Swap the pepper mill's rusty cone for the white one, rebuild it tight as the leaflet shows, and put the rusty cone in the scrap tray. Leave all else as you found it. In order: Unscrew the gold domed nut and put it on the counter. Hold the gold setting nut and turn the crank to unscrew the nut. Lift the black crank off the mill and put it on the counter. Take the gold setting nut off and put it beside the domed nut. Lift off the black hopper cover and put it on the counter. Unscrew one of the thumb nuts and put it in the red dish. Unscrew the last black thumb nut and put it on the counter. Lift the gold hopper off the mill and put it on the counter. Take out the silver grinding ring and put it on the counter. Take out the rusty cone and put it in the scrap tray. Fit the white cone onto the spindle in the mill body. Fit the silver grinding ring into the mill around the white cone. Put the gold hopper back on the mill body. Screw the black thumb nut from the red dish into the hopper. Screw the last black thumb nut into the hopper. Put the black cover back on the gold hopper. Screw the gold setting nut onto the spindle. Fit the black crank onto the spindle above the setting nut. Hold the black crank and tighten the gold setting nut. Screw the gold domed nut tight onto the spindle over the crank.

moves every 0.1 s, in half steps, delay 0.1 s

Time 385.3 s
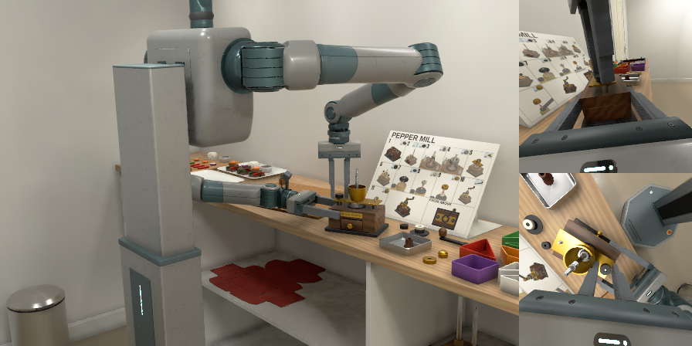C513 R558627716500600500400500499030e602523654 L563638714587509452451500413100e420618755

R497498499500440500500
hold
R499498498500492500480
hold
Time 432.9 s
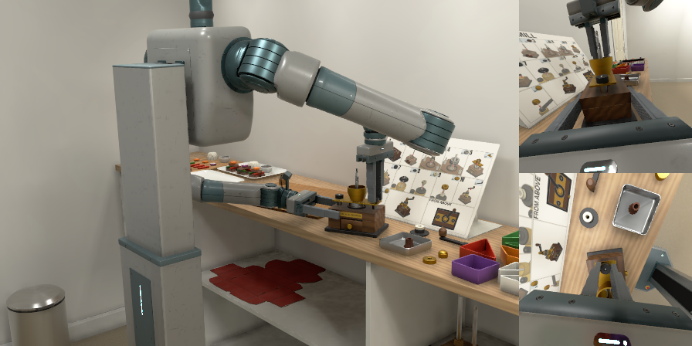C513 R584627702500600500428500430023e599561619 L563638714587509451451500413100e421618755

R497500502501500502507
hold
hold
R500498500500492500500
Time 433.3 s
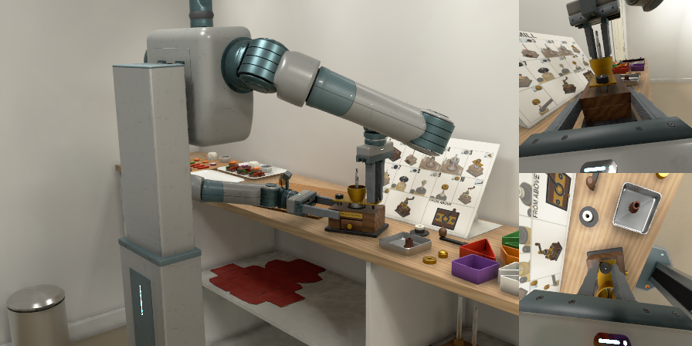C513 R583627702500600500428500431030e599562619 L563638714587509451451500413100e421618755

R499498498500454500500
R499498498500412500500
R499498498500376500500
R499498498500360500500e515466506
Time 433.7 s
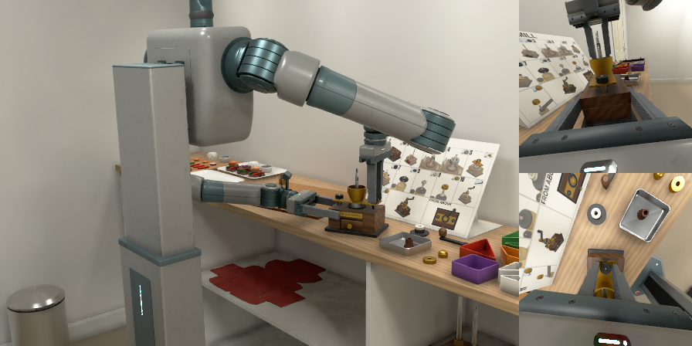C513 R583627702500600500449500414030e600561619 L563638714587509451451500413100e421618754

R500496500502354499500e516462507
R500498500502352499500e515462506
R497498499500350500500
R497498499500350500500
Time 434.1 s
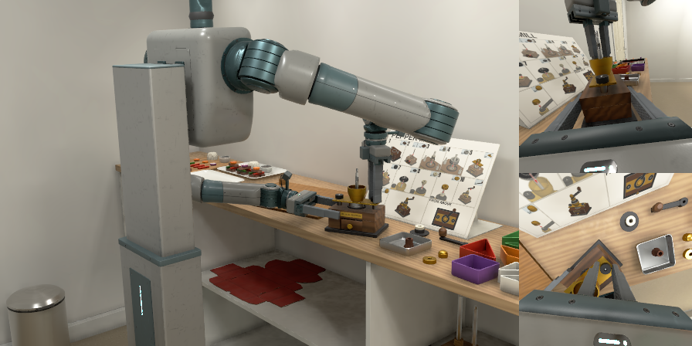C513 R584627702500600500525500403030e602555619 L563638714587509451451500413100e421618755

R497498499500350500500
R497498499500350500500
R498498501500352500500e509468508
R497498499499352498500e509466511
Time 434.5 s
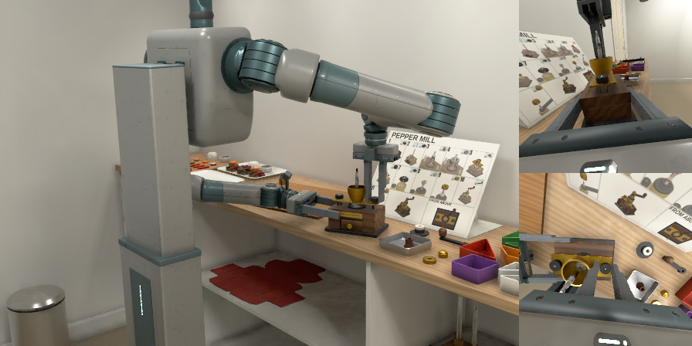C513 R583627702500600500588500452030e603551620 L563638714587509451451500413100e421618755

R498498501502350499500e509468511
R499498498500350500500e508470509
R499498498500350500500e507472508
R499498498500350500500e506472510
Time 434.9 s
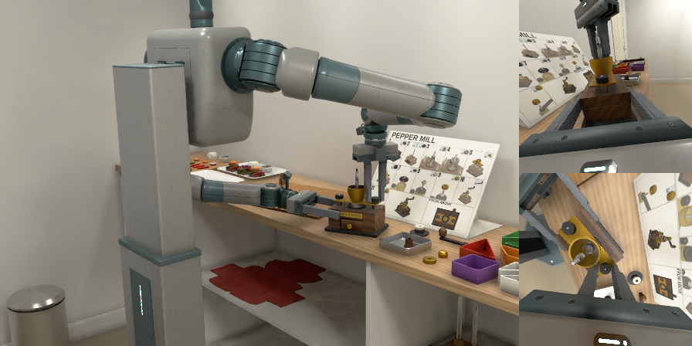C513 R583627702500600500595500530030e605546621 L563638714587509451451500413100e421618755

R498498501500350500500
R498498501500352500500
R497498499500352500500
R497498499502352499500
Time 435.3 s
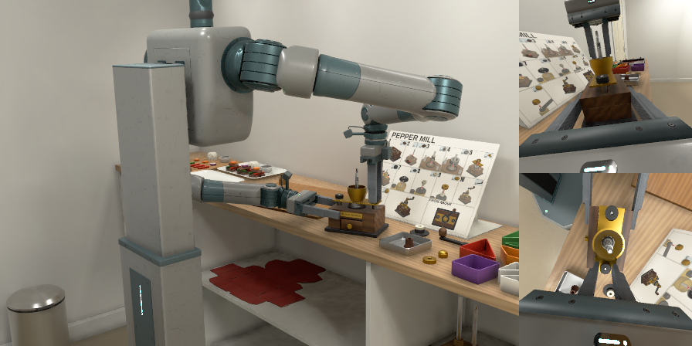C513 R583627702500600500553500585030e606541623 L563638714587509451451500413100e421618755

R496498498502350499500e505472509
R499496498502350499500
R500498500500350500500
R500498500500350500500
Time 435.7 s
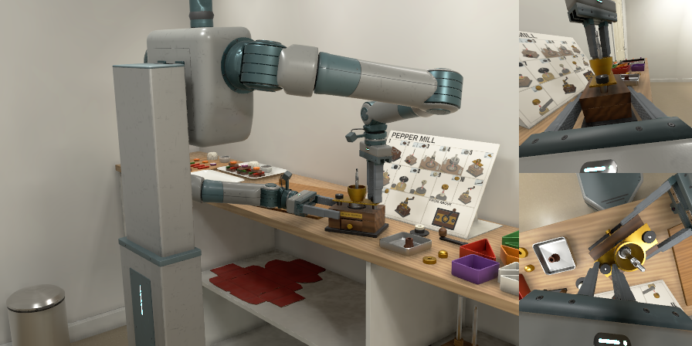C513 R583627702500600500465500594030e607537624 L563638714587508451451500413100e421618755

R498498501500350500500
R497498499500350500500
R496498500500352500500e502474512
R496498500500358500500e502474515
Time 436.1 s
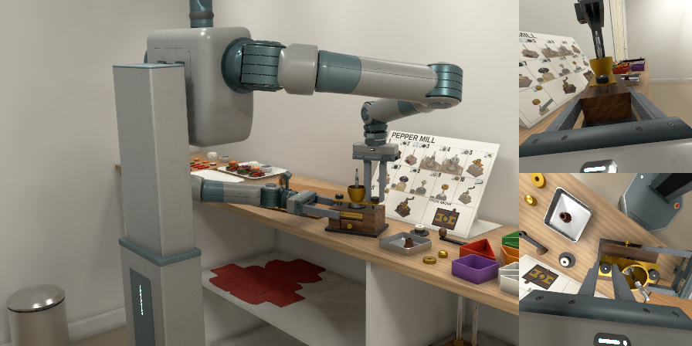C513 R583627702500600500412500548030e607534625 L563638714587508451451500413100e421618755

R496498500500396500500
R496498500500438500500
R497498499
R499498498500492500480
